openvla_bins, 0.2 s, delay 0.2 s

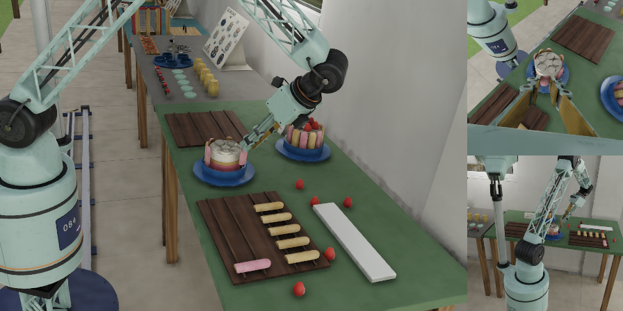R 53 -40 1334, -54 50 68, 67 -24 70, 25. Base. Camera 743, 7 -88 -47

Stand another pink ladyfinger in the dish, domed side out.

124 131 135 131 127 126 33 128 128 128
